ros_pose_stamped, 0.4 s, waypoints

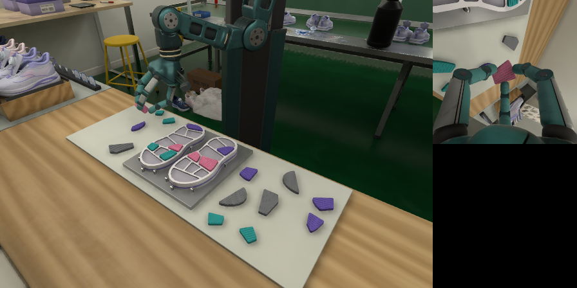R 202 -426 934, 17 -64 -75, 6 -76 65, 34, tips 0 -25 152, 21 12 153, -22 13 153. Base. Camera 934 -347 1300, -79 15 -59, 19 98 -1
pose: {position: {x: 0.2025, y: -0.4258, z: 0.9337}, orientation: {x: 0.934, y: 0.056, z: 0.071, w: 0.345}}
gripper: {position: 0.0339}
thumb: {thumb_x: 0.0000, thumb_y: -0.0254, thumb_z: 0.1524}
index: {index_x: 0.0212, index_y: 0.0122, index_z: 0.1526}
middle: {middle_x: -0.0224, middle_y: 0.0129, middle_z: 0.1526}
base: {forward: 0.0000, left: 0.0000, turn_left: 0.000}

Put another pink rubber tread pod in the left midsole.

pose: {position: {x: 0.2412, y: -0.4071, z: 0.9238}, orientation: {x: 0.905, y: -0.336, z: 0.171, w: 0.196}}
gripper: {position: 0.0188}
thumb: {thumb_x: 0.0000, thumb_y: -0.0198, thumb_z: 0.1504}
index: {index_x: 0.0147, index_y: 0.0083, index_z: 0.1496}
middle: {middle_x: -0.0145, middle_y: 0.0080, middle_z: 0.1495}
